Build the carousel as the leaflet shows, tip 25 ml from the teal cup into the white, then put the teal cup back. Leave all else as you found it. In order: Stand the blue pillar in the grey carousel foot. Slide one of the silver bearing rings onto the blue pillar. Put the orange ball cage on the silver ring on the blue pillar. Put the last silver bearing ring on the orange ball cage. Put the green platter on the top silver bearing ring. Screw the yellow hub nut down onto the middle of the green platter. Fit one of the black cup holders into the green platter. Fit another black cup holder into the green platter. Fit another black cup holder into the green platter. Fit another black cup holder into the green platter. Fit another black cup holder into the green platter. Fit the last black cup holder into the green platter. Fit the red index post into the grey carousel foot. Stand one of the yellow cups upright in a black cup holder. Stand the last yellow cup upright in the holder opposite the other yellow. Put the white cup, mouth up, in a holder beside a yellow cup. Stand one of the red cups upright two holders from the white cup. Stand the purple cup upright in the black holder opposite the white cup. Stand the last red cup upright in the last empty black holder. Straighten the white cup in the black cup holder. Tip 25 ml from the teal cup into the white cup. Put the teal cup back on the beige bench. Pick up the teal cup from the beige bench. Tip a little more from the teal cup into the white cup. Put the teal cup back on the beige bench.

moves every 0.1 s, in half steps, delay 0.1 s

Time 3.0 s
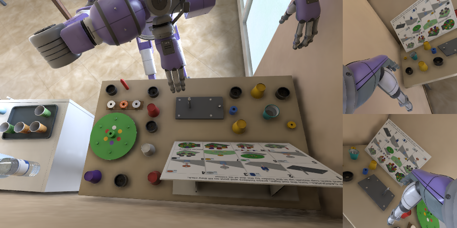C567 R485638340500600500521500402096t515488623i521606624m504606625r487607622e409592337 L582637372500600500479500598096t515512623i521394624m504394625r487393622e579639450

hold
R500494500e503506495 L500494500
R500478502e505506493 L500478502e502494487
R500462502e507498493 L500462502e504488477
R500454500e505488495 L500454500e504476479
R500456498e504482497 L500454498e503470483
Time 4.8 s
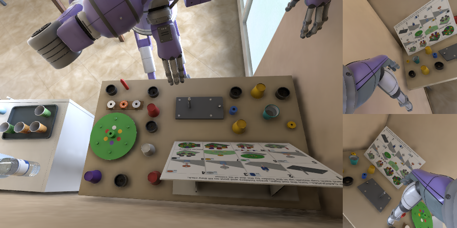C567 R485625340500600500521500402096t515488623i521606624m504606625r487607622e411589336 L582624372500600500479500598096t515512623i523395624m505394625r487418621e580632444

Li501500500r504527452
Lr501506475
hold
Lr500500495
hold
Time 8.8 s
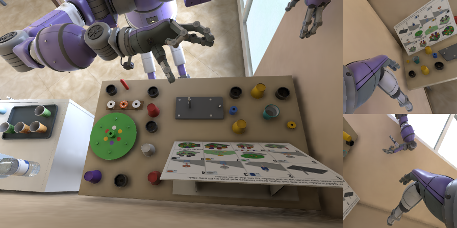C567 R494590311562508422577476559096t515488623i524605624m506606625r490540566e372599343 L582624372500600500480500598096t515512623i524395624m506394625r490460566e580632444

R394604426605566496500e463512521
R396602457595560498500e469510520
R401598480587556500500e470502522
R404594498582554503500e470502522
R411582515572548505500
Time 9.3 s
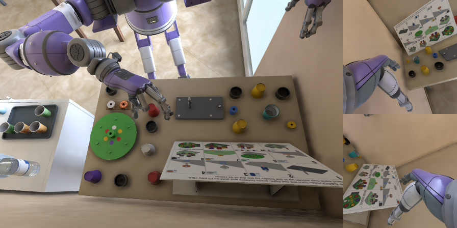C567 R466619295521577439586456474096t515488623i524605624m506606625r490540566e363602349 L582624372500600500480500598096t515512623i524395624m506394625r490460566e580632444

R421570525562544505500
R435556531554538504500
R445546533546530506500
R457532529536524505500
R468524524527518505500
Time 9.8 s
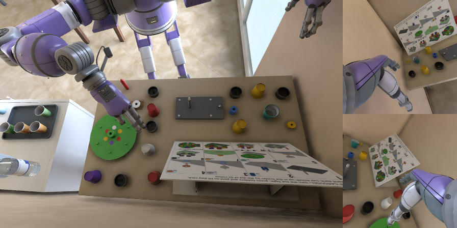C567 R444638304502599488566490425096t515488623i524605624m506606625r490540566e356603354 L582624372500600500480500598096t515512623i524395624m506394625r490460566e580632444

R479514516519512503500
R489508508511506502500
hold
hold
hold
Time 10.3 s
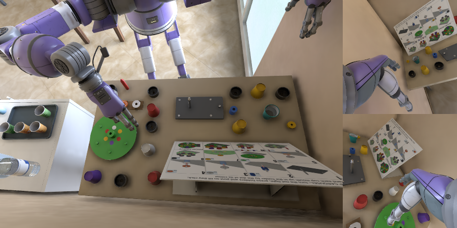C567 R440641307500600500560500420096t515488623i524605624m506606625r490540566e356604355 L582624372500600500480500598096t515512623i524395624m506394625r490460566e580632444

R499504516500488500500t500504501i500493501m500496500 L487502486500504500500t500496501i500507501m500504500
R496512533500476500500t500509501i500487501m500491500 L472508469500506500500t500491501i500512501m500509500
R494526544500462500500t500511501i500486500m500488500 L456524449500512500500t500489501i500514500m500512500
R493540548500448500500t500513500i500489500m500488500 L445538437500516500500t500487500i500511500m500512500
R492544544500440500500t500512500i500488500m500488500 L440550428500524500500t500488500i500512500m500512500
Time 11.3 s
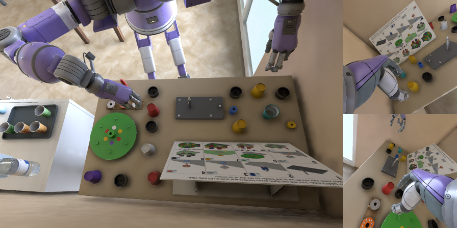C567 R438655325499600499598500479050t515514624i524579625m506580625r490540566e348611362 L560641347501600501512499599056t515489624i524419625m506417625r490460566e582614439

R493544540502458500500t501516498i499492499m500491498r500500498 L437560426496536501500t500501500r500500501
R495534529502472500500t500501500i500499500m500499500r501500500 L440560428498530500500
R499520516500486500500t500498500i500502500r500500501 L442556432498524502500i500499500
Rt499494501r500500501 L445554435496520503500
R500500500 L458540449496512501500
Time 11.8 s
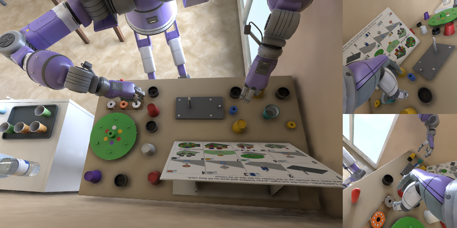C567 R436665333500600500599500512042t515519624i523575625m506576625r490540566e348615362 L544657328500600501541499591053t515487624i524420625m506419625r490460567e578591417

L471526465498508500500
L484512483
hold
hold
L500500500
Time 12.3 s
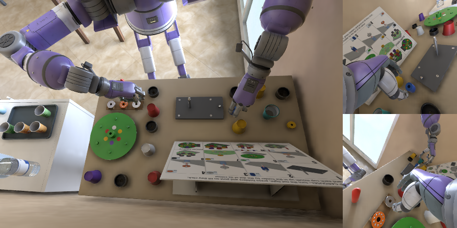C567 R436665333500600500599500512046t515516625i523577625m506577625r490540566e348615362 L537663320500600500547500588053t515487624i524419625m506419625r490460567e575590405

hold
hold
L500524500t500497500i500503500m500503500
L498548500t500495500i500505500m500505500
L498556500t500495500i500505500m500505500
L500550500498500500500t500496500i500505500m501505500
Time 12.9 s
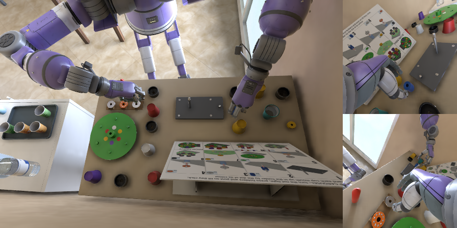C567 R436665333500600500599500512046t515516625i523577625m506577625r490540566e348615362 L537668320500600500547500588048t515485624i524422625m506422625r490460567e575591404

L500538500t500496500i500505500m501505500
L500530500t500496500i500505500m500505500
L500516500t500496500i500505500m500505500
Lt500496500i500505500m500505500
Lt500496500i500505500m500505500
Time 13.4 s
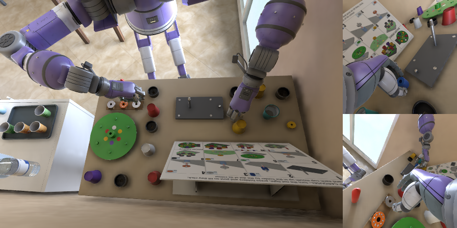C567 R436665333500600500599500512046t515516625i523577625m506577625r490540566e348615362 L536678320500600500547500588032t515478624i524431625m506431625r490460567e574594401

Lt500495500i500505500m500505500
Lt500495500i500505500m500505500
Lt500495500i500505500m500505500
Lt500498500i500501500m500501500
Lt500492498i499504499m500503499r500500498
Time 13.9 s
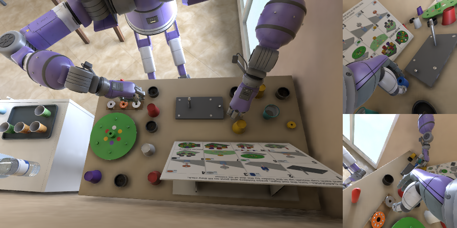C567 R436665333500600500599500512046t515516625i523577625m506577625r490540566e348615362 L536678320500600499547501588023t515474625i524436626m507437626r490460567e574594401

Lt501485496i499506498m499506497r500500497
Lt502481494i499509497m499508496r500500497
L500498500t502483495r500500497
L500482498t502482495i498511497m500509497r500500497
L498462498500502500500r500500497
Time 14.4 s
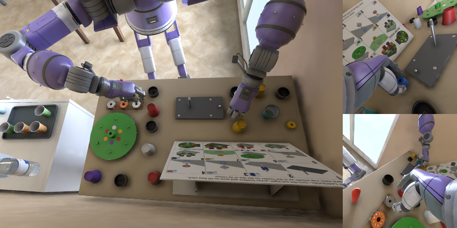C567 R436665333500600500599500512046t515516625i523577625m506577625r490540566e348615362 L537678320500600500547501588019t515472624i524437626m506437625r490460563e574594401

L486448503500506500500r500500497
L472438505500514500500
L449432508500524500500r500499497
L431432511500534500500
L419434513500544500500
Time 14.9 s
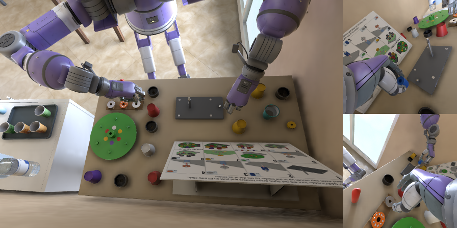C567 R436665333500600500599500512046t515516625i523577625m506577625r490540566e348615362 L531664321500600499556501583019t515472624i524437626m506438625r490459558e574590404

L413440514500550500500r500499499
L409446513500550500500
L405452514502548500500
L407464516502540500500r500499499
L419480513500528502500
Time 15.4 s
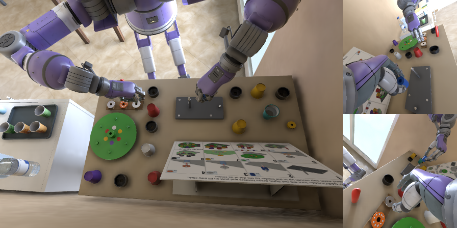C567 R436665333500600500599500512046t515516625i523577625m506577625r490540566e348615362 L507648325501600499586500552019t515472624i524437626m506438625r490458557e569586396

L443502509500520502500
L466518504500512502500
L486516501
L496508501
hold
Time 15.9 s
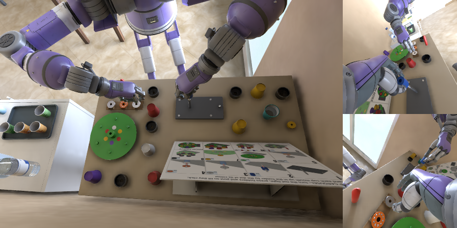C567 R436665333500600500599500512046t515516625i523577625m506577625r490540566e348615362 L494648327500600499593501537019t515472624i524437626m506438625r490457556e564585388

hold
hold
L500516500502500502500
L500530500
L500532498502500502500
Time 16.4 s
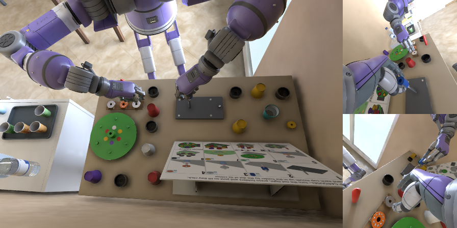C567 R436665333500600500599500512046t515516625i523577625m506577625r490540566e348615362 L494650327499600500593501537019t515472624i524437626m506438625r490457556e565586388

L500526500
L500526500
L500522500
L500514500
L500506500
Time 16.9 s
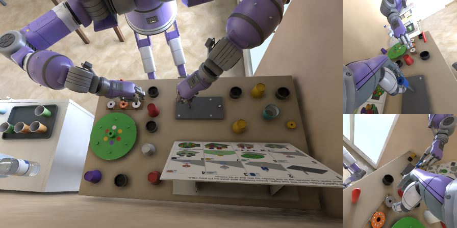C567 R436665333500600500599500512046t515516625i523577625m506577625r490540566e348615362 L494657327499600501593501537019t515472624i524437626m506438625r490457556e565590386

hold
hold
L500516500
L500536500
L500550500
L500554500
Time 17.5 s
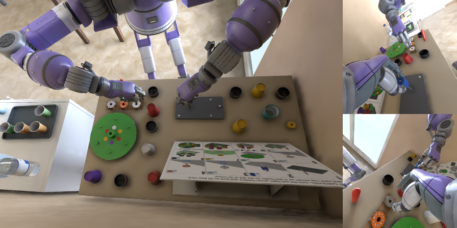C567 R436665333500600500599500512046t515516625i523577625m506577625r490540566e348615362 L494662327499600501593501537019t515472624i524437626m506438625r490457556e565592384

L500554500t503482495i498512496
L500548500
L500536500
L500524500
L500512500
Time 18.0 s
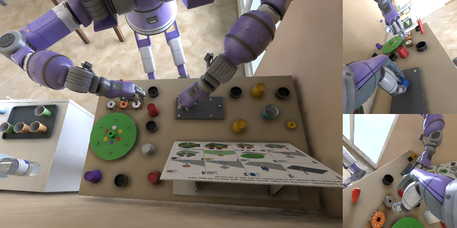C567 R436665333500600500599500512046t515516625i523577625m506577625r490540566e348615362 L494674327498600501593501537019t515472625i524437626m506438625r490457556e564597382

hold
hold
R498524500502498500500 Lt501491498i499506499m500504499
R496544501 L500502500500502500500t500499500i500501500m500501500
R496548501 Lt500501500i500499500m500499500
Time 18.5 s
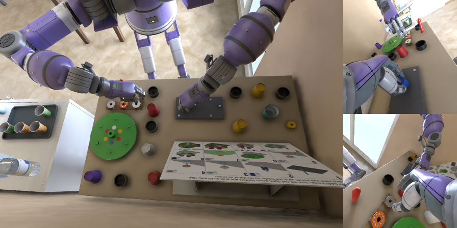C567 R436667334500600500599500513046t515516625i523577625m506577625r490540566e348616362 L494675327498600501593501537020t516473625i524437626m506438625r490457556e564597381

R498540500 L500502500502502500500t500501500i500498500m500498500
R500534500 L502502500502502500500t500501500i500498500m500497500
R500528500 L500498500500502500500t500502500i500497500m500497500
R500520500 L500484500500500500500t500507499i500491499m500491499r500501504
R500512502 L500464500500496500500t500506500m500491500r500502506
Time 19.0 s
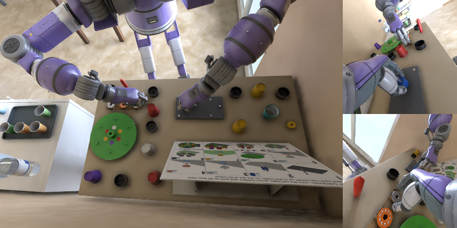C567 R436678334500600500599500513046t515516625i523577625m506577625r490540566e348620362 L494675327499600501594501535027t515476625i524434626m506434626r490457556e564597381

R500504500 L500446500t500503500i499494500r500503507
L500436502r500501505
L500434500r500500504
L500438500
L500450500
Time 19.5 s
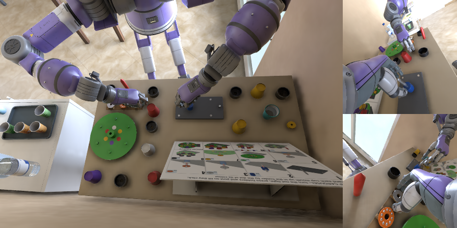C567 R436679334500600500599500513046t515516625i523577625m506577625r490540566e348620362 L494662327499600501593501537039t515481625i524426626m506426626r490460564e565592385

L500464500
L500480500
hold
hold
hold
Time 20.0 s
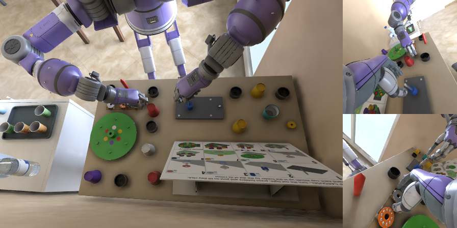C567 R436679334500600500599500513046t515516625i523577625m506577625r490540566e348620362 L494653327499600501593501537039t515481625i524426626m506426626r490460566e565589387

Rt500507500i500496500m500495500
hold
R500502500500502500500t500507500i500496500m500495500
Rt500505500i500496500m500495500
Rt500505500i500496500m500495500
Rt500500499i500496500m500495500
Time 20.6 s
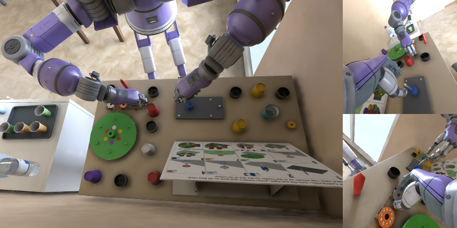C567 R436679334500600500599500512032t515525625i523572625m506570626r490540566e348620362 L494654327499600501593501537039t515481625i524426626m506426626r490460566e565589387

Rt500505499i500499500m500498499
Rt501512497i500497499m500496498r500500497
Rt502519495i499495498m500494497
Ri499493498m500493497r500500497
R500496500i499492498m500492497r500500497 L502498500
R500480500t501516496e498484500 L517486495500496500500
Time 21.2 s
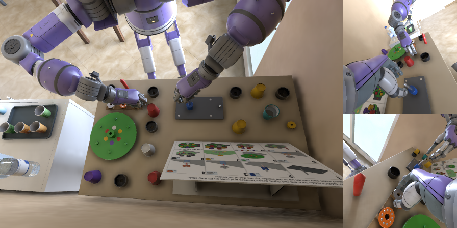C567 R436679334500600500599500512028t516527624i524571625m506570625r490540563e348620362 L494654327499600501593501537039t515481625i524426626m506426626r490460566e565589387

R503460504r500500497 L539474489500492500500
R517446517500498500500r500501497 L570470483498486500500
R537440534500494500500 L593474476498480498500
R561438541500490500500r500501498 L609480471500472498500
R580442544502486500500 L612482470500468498500
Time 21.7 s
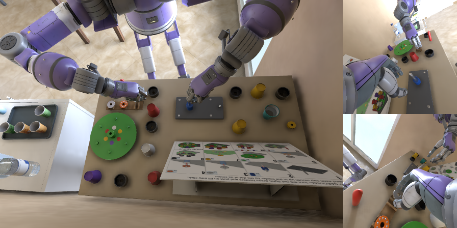C567 R440669337500600500599500514028t516527624i524571625m506569625r490541558e349616361 L507648323499600500589501546039t515480625i524426626m506426626r490460566e569589393

R594448533502482500500r500501498 L611486471500470498500
R601450519500480500500e591472424 L603488472500476498500
R604456501500480500500e604472427 L579490479500484498500
R607460484500478500500e610478434 L556492485500490498500
R605468466502480498500e612484446 L529496492
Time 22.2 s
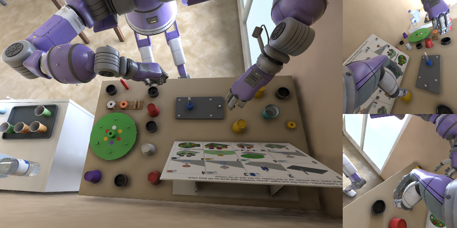C567 R464655344499600500595501530028t516527624i524571625m506569625r490542556e369610343 L534644316499600500576501565039t515480625i524426626m506426626r490460566e574592401

R597476453500482498500
R591486442500486498500
R578500438500490498500
R554514451498494498500
R531522468498496498500
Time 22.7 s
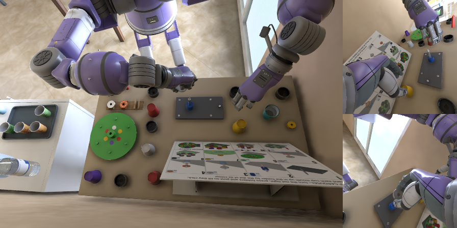C567 R489649331500600501590500544028t516527624i524571625m506569625r490542556e398609332 L538644315500600500574500567039t515480625i524426626m506426626r490460566e574592401

R511518484
hold
hold
hold
hold
R499516496e498498500
